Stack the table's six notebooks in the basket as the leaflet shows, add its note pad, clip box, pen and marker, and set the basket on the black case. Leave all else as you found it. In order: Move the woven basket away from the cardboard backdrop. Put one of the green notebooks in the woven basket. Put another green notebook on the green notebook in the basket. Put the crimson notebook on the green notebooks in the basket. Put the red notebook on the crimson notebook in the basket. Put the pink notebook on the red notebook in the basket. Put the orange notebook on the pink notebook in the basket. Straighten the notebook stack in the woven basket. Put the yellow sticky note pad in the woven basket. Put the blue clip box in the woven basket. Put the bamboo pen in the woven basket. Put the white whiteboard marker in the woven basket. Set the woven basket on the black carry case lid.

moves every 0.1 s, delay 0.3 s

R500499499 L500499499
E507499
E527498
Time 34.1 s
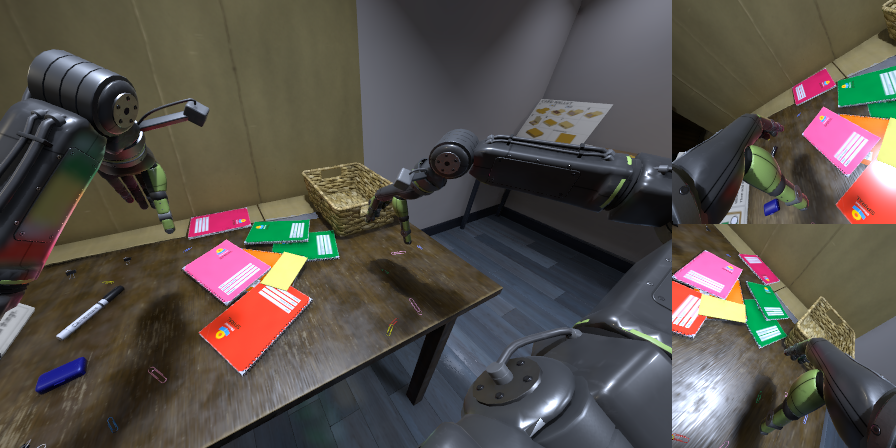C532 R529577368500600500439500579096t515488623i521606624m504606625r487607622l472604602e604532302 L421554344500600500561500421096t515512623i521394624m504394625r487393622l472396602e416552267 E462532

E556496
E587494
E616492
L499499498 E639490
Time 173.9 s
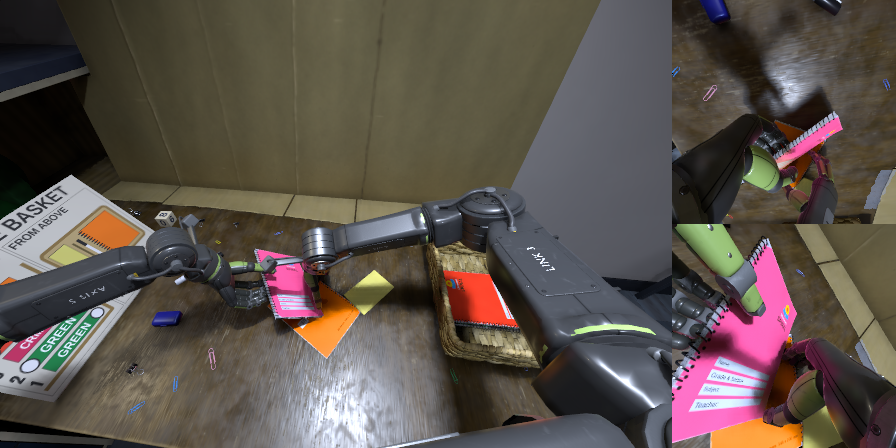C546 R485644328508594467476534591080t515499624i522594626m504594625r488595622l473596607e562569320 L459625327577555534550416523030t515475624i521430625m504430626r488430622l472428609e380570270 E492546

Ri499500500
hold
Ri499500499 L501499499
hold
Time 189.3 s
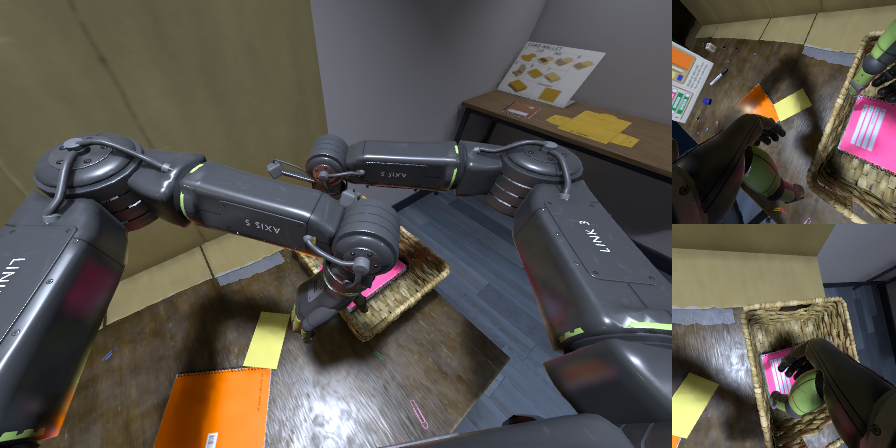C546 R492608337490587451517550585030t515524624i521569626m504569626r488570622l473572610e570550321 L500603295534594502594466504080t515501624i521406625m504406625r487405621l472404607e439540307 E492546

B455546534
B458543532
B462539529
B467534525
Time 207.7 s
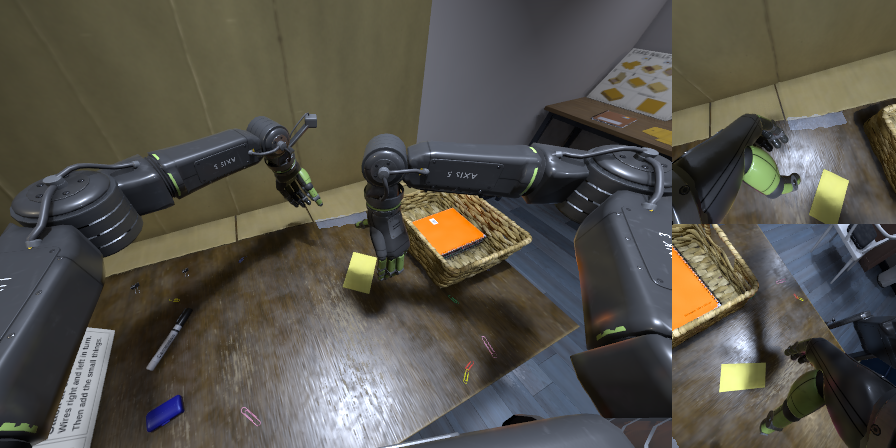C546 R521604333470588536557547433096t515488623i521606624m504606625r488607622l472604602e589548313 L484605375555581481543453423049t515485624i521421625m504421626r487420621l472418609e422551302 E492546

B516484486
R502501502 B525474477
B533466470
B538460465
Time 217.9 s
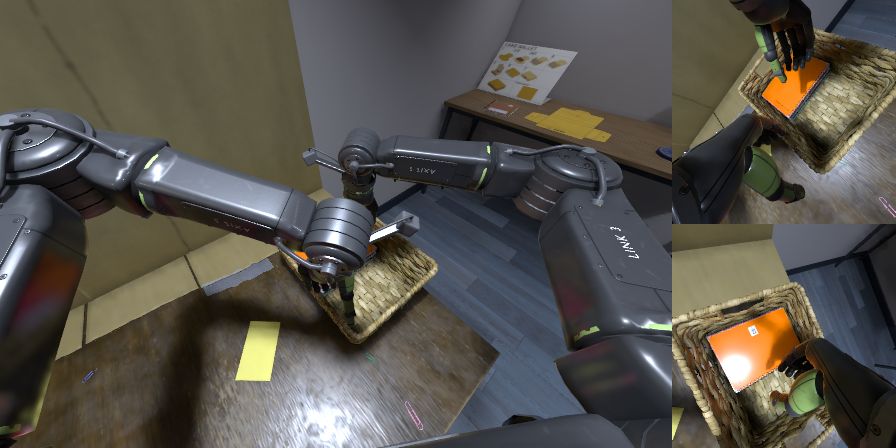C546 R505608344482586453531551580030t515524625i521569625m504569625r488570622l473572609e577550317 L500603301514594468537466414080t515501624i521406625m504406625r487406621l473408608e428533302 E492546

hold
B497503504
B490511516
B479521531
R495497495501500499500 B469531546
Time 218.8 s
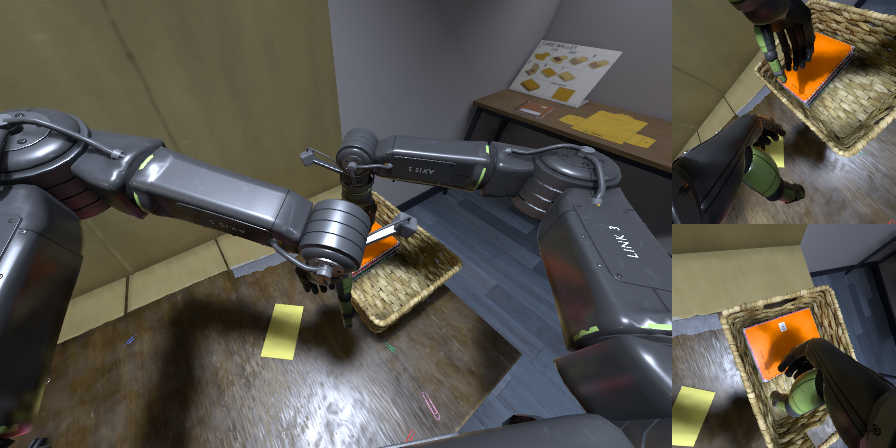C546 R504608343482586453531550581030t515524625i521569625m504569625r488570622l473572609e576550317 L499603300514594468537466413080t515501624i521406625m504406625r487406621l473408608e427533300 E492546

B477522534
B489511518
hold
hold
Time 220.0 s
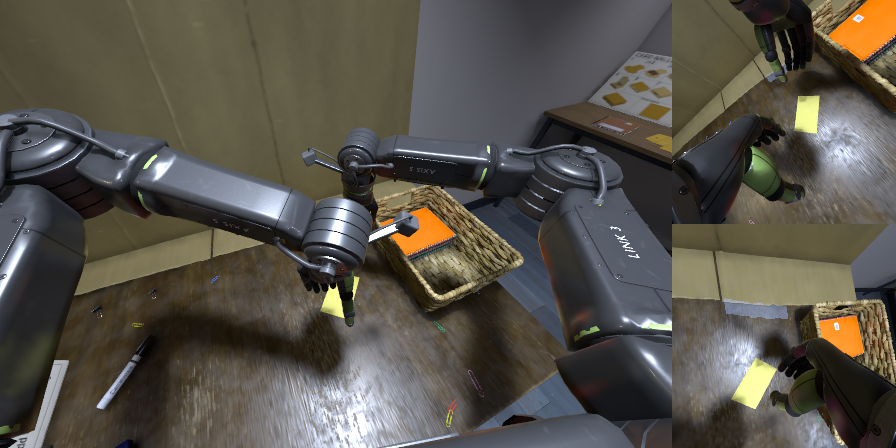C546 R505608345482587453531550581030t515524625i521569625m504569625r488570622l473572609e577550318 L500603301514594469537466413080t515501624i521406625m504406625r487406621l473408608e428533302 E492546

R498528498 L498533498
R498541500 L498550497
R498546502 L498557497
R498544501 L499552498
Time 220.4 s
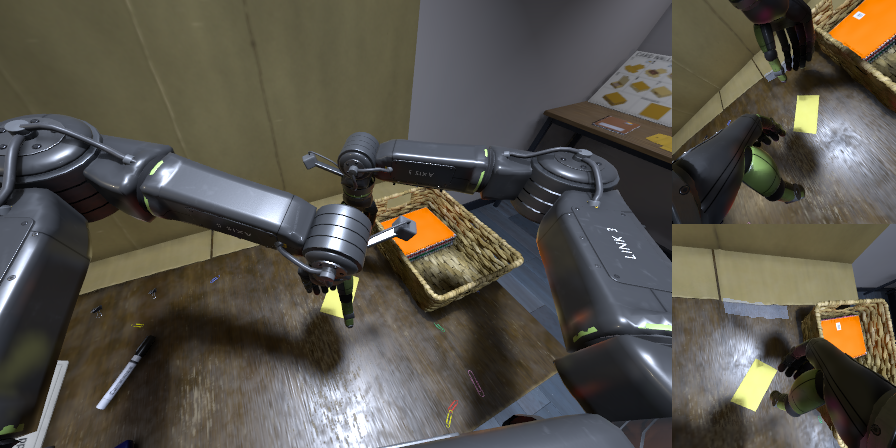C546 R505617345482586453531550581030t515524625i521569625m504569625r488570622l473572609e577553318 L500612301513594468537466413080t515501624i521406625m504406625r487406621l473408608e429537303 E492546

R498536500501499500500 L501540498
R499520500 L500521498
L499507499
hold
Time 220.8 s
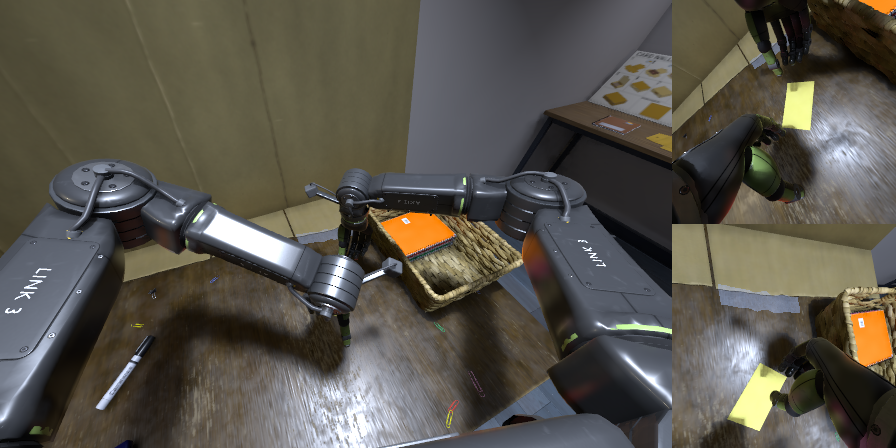C546 R504634345483586453530550581030t515524625i521569625m504569625r488570622l473572609e575562317 L500633300513594468537465414080t515501624i521406625m504406625r487406621l473408608e432551304 E492546

hold
L500498499
hold
L500498499
R499498499 L500498499
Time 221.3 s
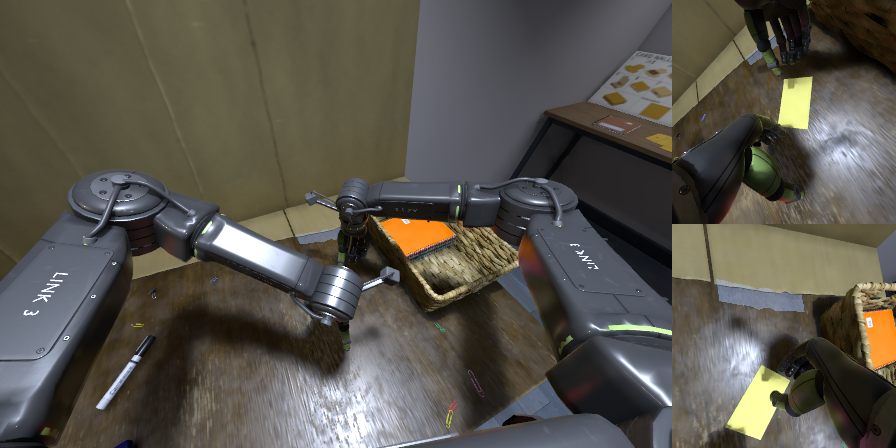C546 R504635345482587453530550581030t515524625i521569625m504569625r488570622l473572609e574563318 L500633301514594468537466414080t515501624i521406625m504406625r487406621l473408608e432552305 E492546

hold
hold
hold
R499513499 L499513500500499500500
R500527499 L498526501
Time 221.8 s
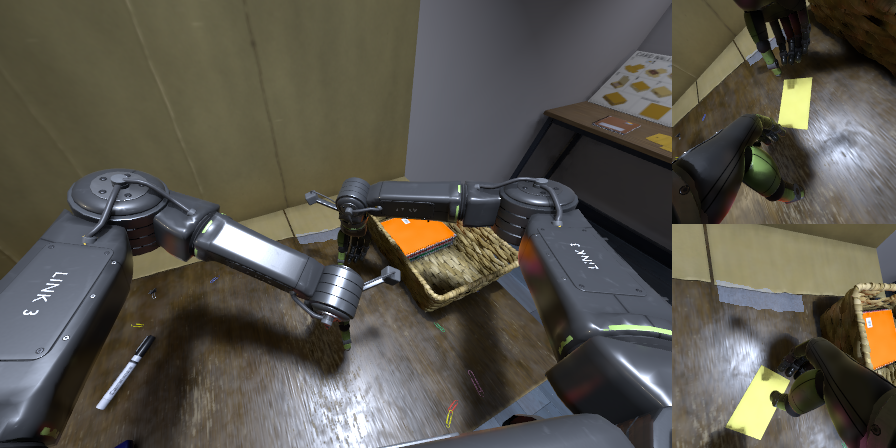C546 R504634345482587453530550581030t515524625i521569625m504569625r488570622l473572609e574563318 L500633301514594469537466414080t515501624i521406625m504406625r487406621l473408608e432552305 E492546

R500531499 L498529501500499500500
R500524499 L498524501
R499513494 L499514501
R498503491 L500504502
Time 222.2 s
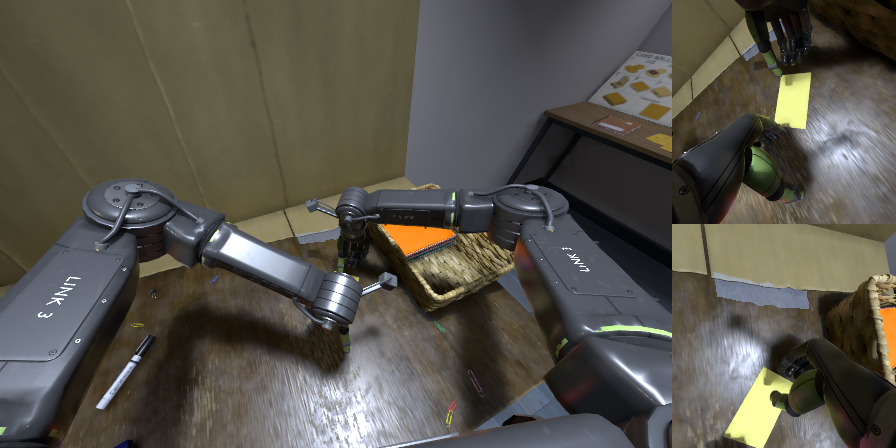C546 R504643346482587453530550581030t515524625i521569625m504569625r488570622l473572609e573568317 L500642301514594468538466414080t515501624i521406625m504406625r487406621l473408608e433557305 E492546

R498500489 L501500502
R498500490 L500500503
L500500502500500500500
R499499496498500501500 Li501497500
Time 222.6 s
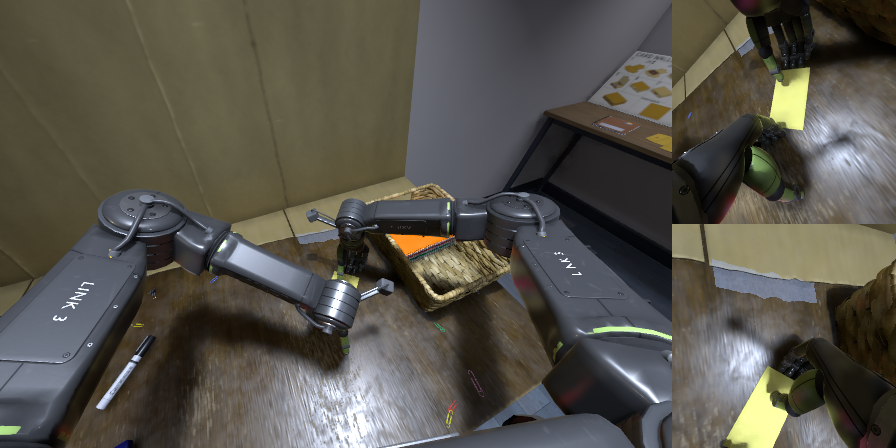C546 R504647343482587453530550581030t515524625i521569625m504569625r488570622l473572609e573570317 L500645302514594469538466414079t515501624i521407625m504406625r487406621l473408608e434560305 E492546

R499493498492500503500
R500487500484500506500m500497500 Li501495499m499498500
R501480500479501508500m500495500 Li501494499
R500475498476502509500m499493499 Li502493499
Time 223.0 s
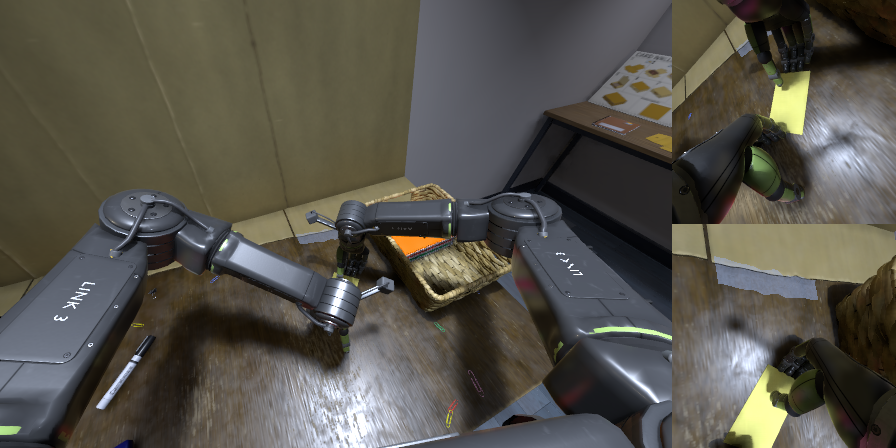C546 R504646342481584450530554579032t515524625i521569625m504573626r488570622l473572609e573570317 L500645303514594469538466414078t515501624i520409626m504407625r487406621l473408608e434560305 E492546

R497472494476501510500 Lm500498500
R495474490477497509500m500491498 Li503491499
R495478487478494508500 Li503489499
R495482486480492507500 Li504488499
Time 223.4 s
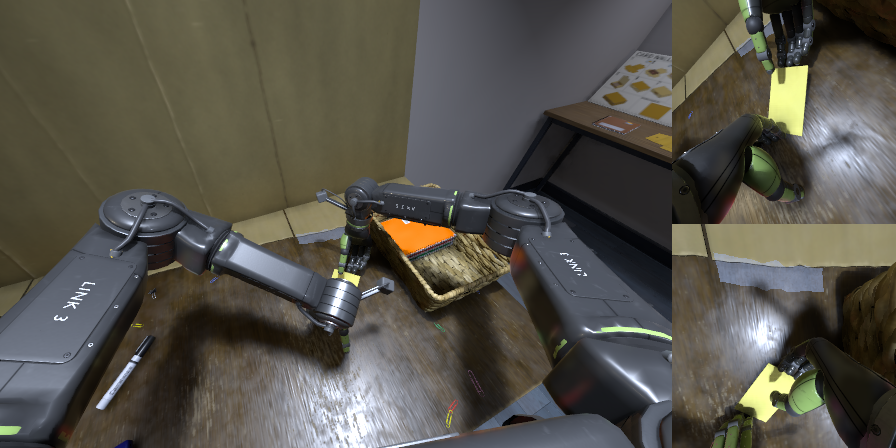C546 R504635342471562427523578557031t515524625i521569625m503571625r488570622l473572609e573570317 L500645302513594469538466414077t515501624i519411626m504406625r487406621l473408608e434560305 E492546

R497493485486493505500m500502502 Li504488498
R499505485495496502500m500505503 Li504488498m499499501
R500508486509499497500m500510505 Li504487498
R499505487521500493500m500513505 Li503488498
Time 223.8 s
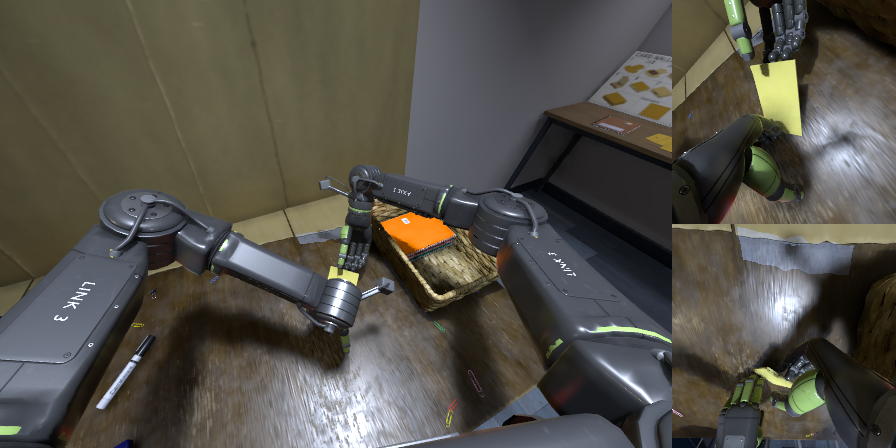C546 R503628336474537411510593536024t515524625i521569625m504557620r488570622l473572609e567571318 L500645303514594469538466414078t515501624i521409626m504405625r487406621l473408608e434560305 E492546

R498498491526501492500m500504501 Li501492498
R497499492525501493500 Li500495498
R497499495515501496500m500500499 Li499497499m501500500
R498499498505500499500 Li499499500
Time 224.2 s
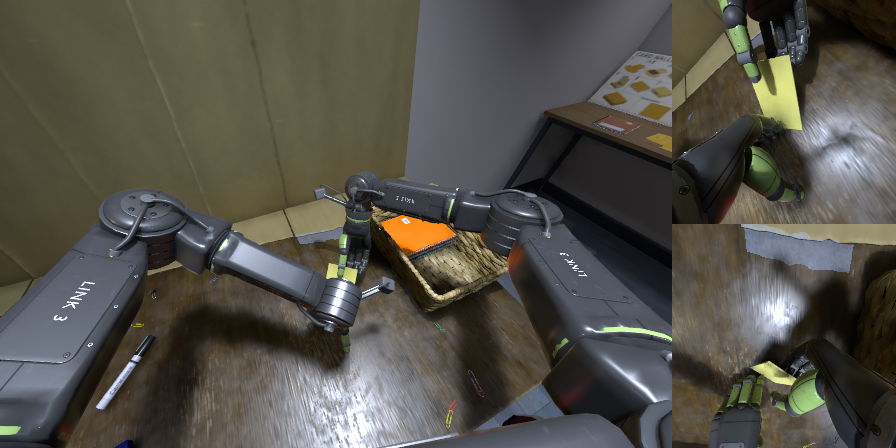C546 R503631332479564426518577561030t515524625i521569625m504570626r488570622l473572609e575568317 L500645303514594469538467414083t515501624i524400625m503405626r487406621l473408608e434560305 E492546

Li498501500
Li498502500
Rt500506500i500495500m500495500r500495500l500495500 Li498503500
Li498504501
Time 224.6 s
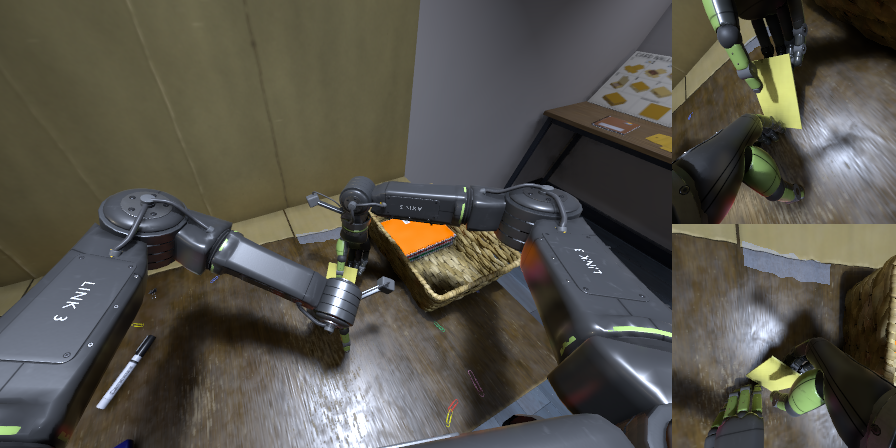C546 R502631332480571432520571568030t515524625i521569625m504570625r488570622l473572609e577566317 L500645303514594470538467414083t515501624i523400624m504405626r487406621l473408608e434560305 E492546

Rt500506500i500495500m500495500r500495500l500495500 Li499504501m500499499
Rt500505500i500495500m500495500r500495500l500495500 Li499504501
Rt500505500i500495500m500495500r500495500l500495500
Rt499505500i500495500m500495500r500495500l500495500 Li499504501m500501500
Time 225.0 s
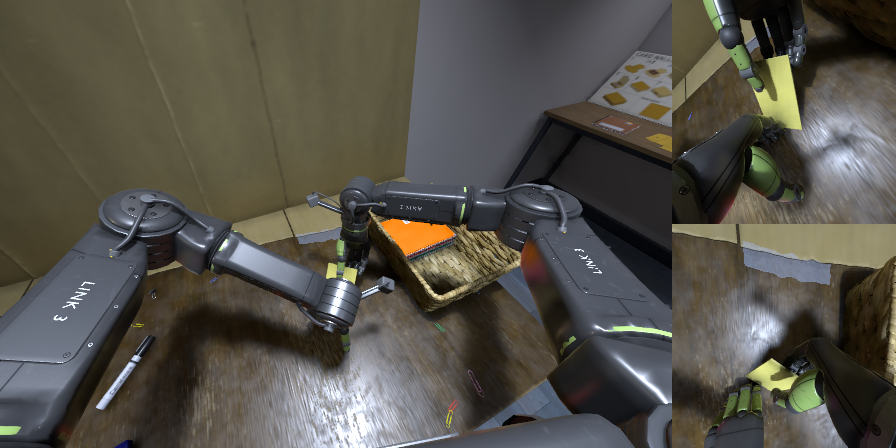C546 R502631332480571432520571568020t515530625i521565625m504565625r488565622l473567609e577566317 L500645303514594470538467414082t515501624i521402625m504405625r487406621l473407608e434560305 E492546

Rt499505500i500494500m500495500r500494500l500495500 Li500504500
Rt500505500i500494500m500495500r500495500l500495500
Rt500505500i500494500m500495500r500494500l500495500 Li500503500
Rt500506500i500494500m500495500r500494500l500495500
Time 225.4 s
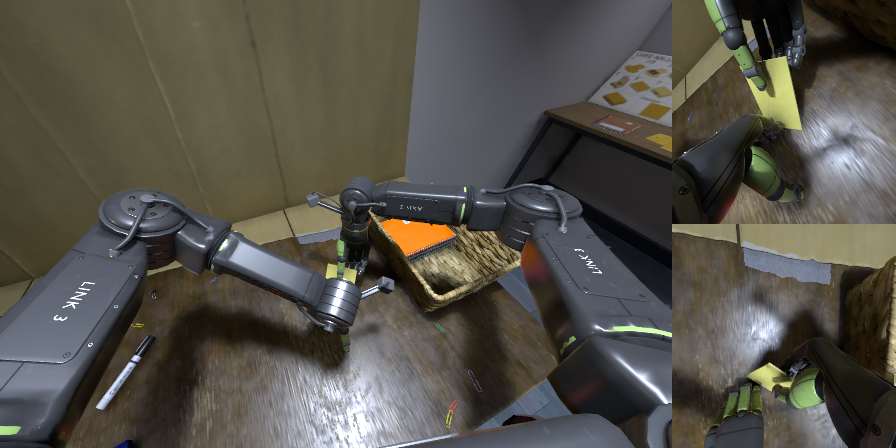C546 R502631332480570432520571568008t515536625i521559626m504559625r488559622l473561609e577566316 L500645303514594470538467414080t515501624i520405625m504405625r487406621l473407608e434560305 E492546

Rt500501500i500498500m500495500l500495500 Li500501501
Rt501509497i499495498m500499499r500495499l500495500 Li500500501m500500501
Rt502521491i499489495m500497497
Rt503531485i498484492m500495496 Li500499500
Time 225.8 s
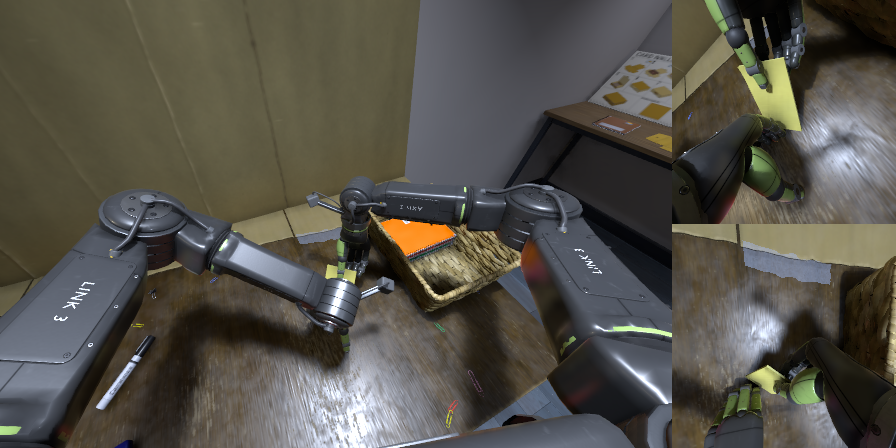C546 R502631332480571432520571568001t515538626i521554626m504553626r488552622l473554609e577566316 L500645303514594469538466414079t515501624i521408626m504406625r487406621l473407608e434560305 E492546

Rt503531484i498482491m500494496r501496498
R499496499t503530485i499480491m500493497r501495498l500499500 L499498498i501498500
R499483498t503529486 L497487492
R497466497 L492473486500499500500i501498499
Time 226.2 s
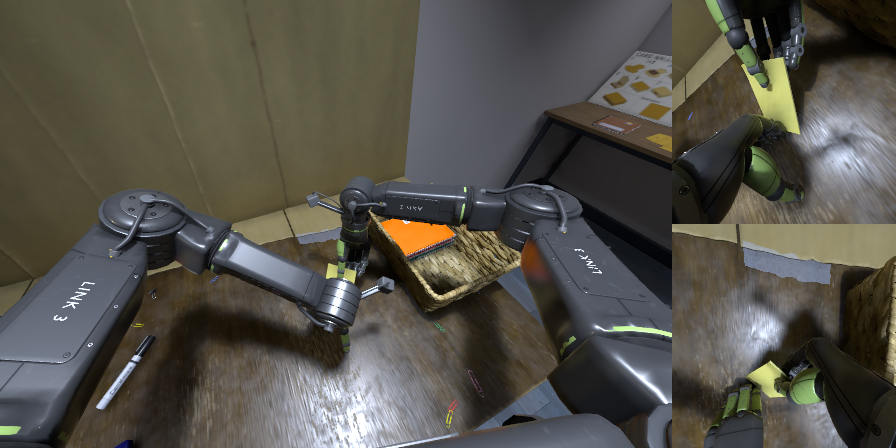C546 R502631332480571432520571568000t515542624i520555626m504553624r488550622l473551609e577566317 L500645303514594469538466414079t515501624i521408626m504406625r487406621l473407608e434560305 E492546

R489450493m501495497 L477462485499494499500
R485442490500501500500e492471505 L462458489497489499500
R505446494499506501500 L449461496496485498500
R533457501497511503500 L442467501496483497500i499500500
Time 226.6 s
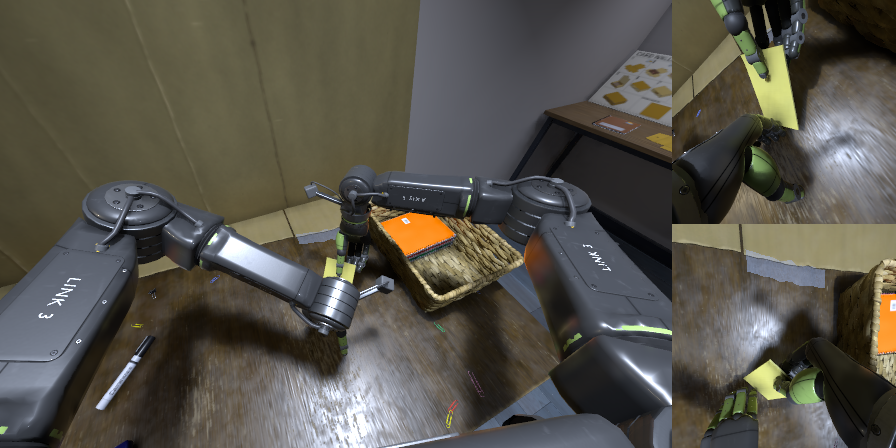C546 R499615330479571432520571568000t517542624i523555626m504553624r488550622l473550609e576560317 L493633298516594469543465417080t515501624i522405625m504406626r487406621l473407608e428554304 E492546

R557474507496514505500 L439470503495481497500
R568486510497514506500 L438470503495480497500e433481453
R571493511497514506500t500529485m501495498 L438470503496480497500e438483446
R570493512497515506500 L439470503496481496500e445489441
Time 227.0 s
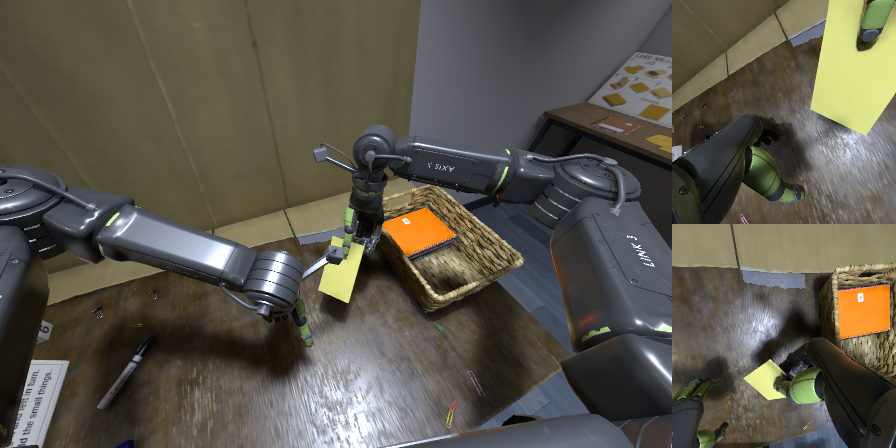C546 R515600332465567435527574562000t517542624i523555626m504553624r488550622l473550609e590552312 L469619299528591469561458433080t515501624i521405625m504406626r487406621l473407608e403544293 E492546

R569491511498515506500 L438470504497481496500
R569492509498514505500 L437471505497480496500
R568492507498514505500 L437470504497480496500
R565492507499513505500 L437469504497481496500
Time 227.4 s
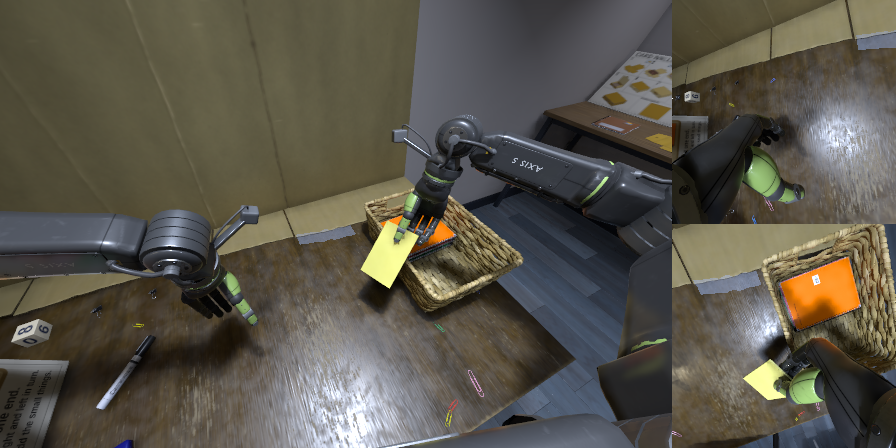C546 R544597337445561443533579552000t517542624i523555626m505553625r488550622l473550609e612553296 L443607301542587475575451455080t515501624i521405625m504406626r487406621l473407608e378539268 E492546

R554494507500511504500 L439470504498481496500
R541496506499509503500 L443472505499482496500
R523498503499505502500 L452477504499485496500
Rt499529486i497479490r501495497 L462483503499488497500
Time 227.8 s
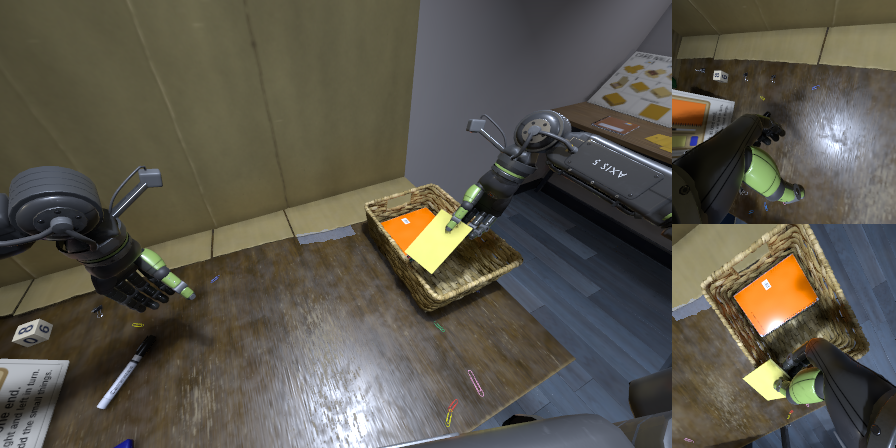C546 R567594341432556452536582545000t517542624i523555626m505553625r488550622l473550609e622554282 L420595303553584485580445477080t515501624i521405625m504406626r487406621l473407608e368542244 E492546

L479491501
L493496500500498500500
Rr500497499
hold
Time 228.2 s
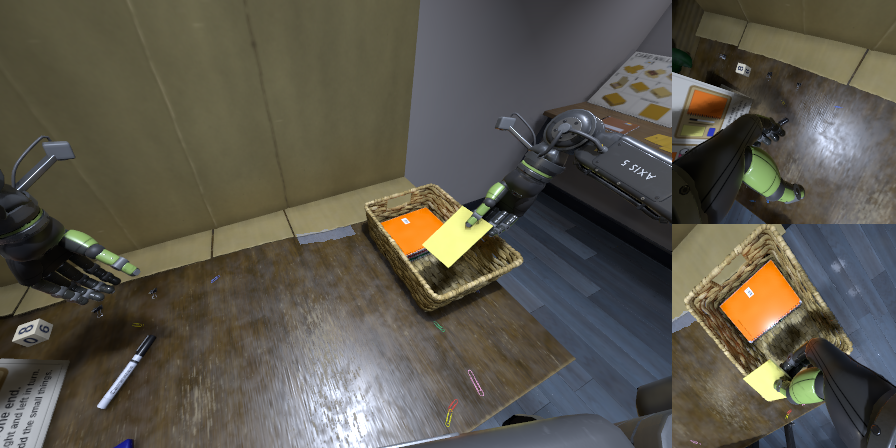C546 R573594342429554455536583543000t516542624i520555626m505553624r488549621l473550609e623554280 L405588305559581494580441491080t515501624i521405625m504406626r487406621l473407608e366544236 E492546

hold
hold
Ri500478490r501496498 L500500499
L500501499
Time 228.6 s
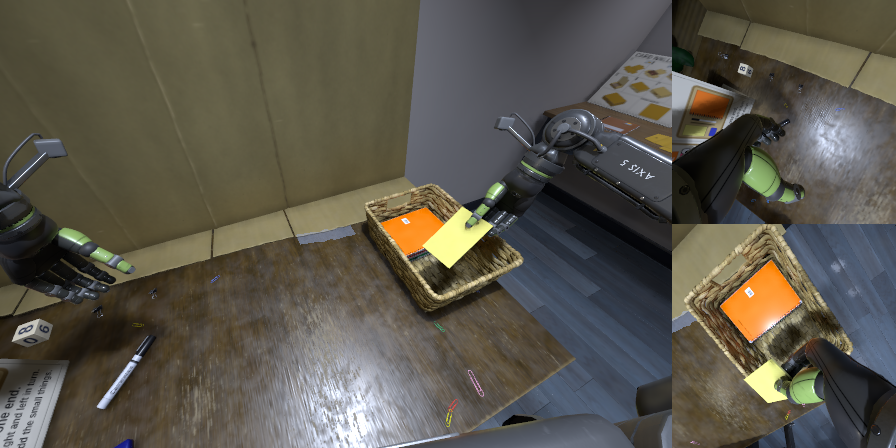C546 R573594342429554455536583543000t515542624i519555626m505553625r487549621l473550609e623554280 L405588305558581494580441492080t515501624i521405625m504406626r487406621l473407608e366544236 E492546

hold
hold
hold
R500513499503503499500
R501528499505506498500
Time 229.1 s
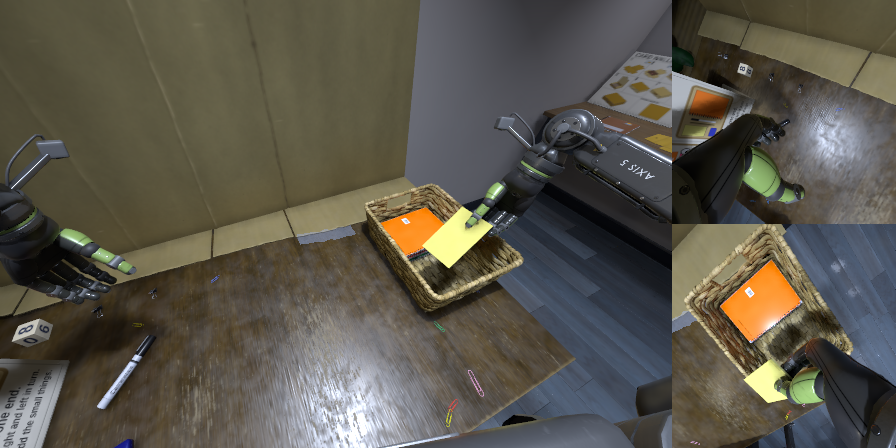C546 R573594342430554455536583543000t515542624i520555626m505553625r488549621l473550609e623554280 L405588305558581494581441492080t515501624i521405625m504406626r487406621l473407608e366544236 E492546

R501539499505508497500
R501543499505508498500
R501546499504506498500e503504494
R501546499503504498500
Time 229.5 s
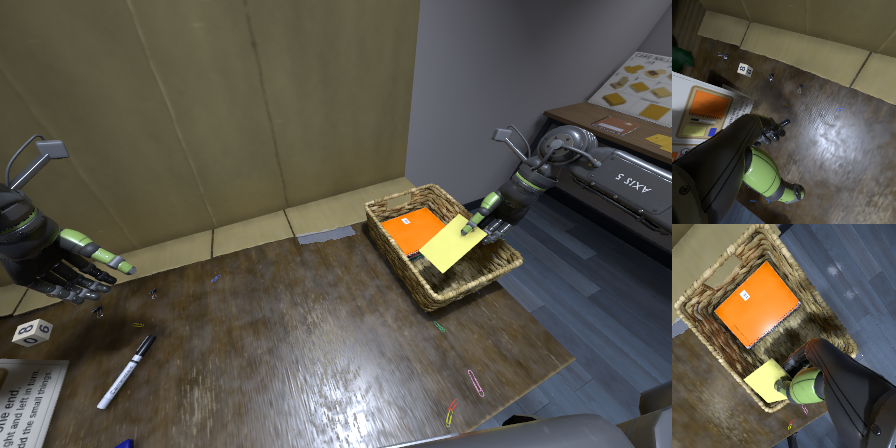C546 R573607343428559464542579545000t515542624i520555626m505553625r488549621l473550609e625556277 L405588305558581494581441491080t515501624i521405625m504406626r487406621l473407608e366544236 E492546

R499544499m500496498
R499543498
R500535498
R501524498
